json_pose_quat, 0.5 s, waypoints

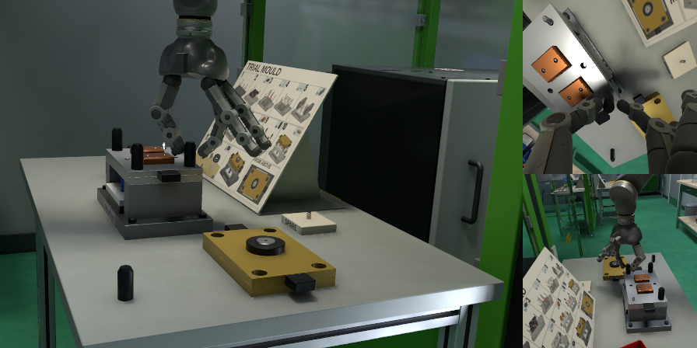R 532 -248 147, 0 0 -100, 68 -73 0, 23, tips 0 -24 176, 30 119 162, 0 22 179, -30 117 164. Camera 41 -1190 340, 55 81 -22, 83 -55 5
{"arm": {"position": [0.532, -0.248, 0.147], "rotation": [0.001, 0.931, 0.365, -0.002], "gripper": 0.023, "thumb": [0.000, -0.024, 0.176], "index": [0.030, 0.119, 0.162], "middle": [0.000, 0.022, 0.179], "ring": [-0.030, 0.117, 0.164]}}

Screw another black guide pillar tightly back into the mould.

{"arm": {"position": [0.532, -0.247, 0.147], "rotation": [0.001, 0.593, 0.805, -0.002], "gripper": 0.022, "index": [0.030, 0.123, 0.158], "ring": [-0.030, 0.125, 0.157]}}
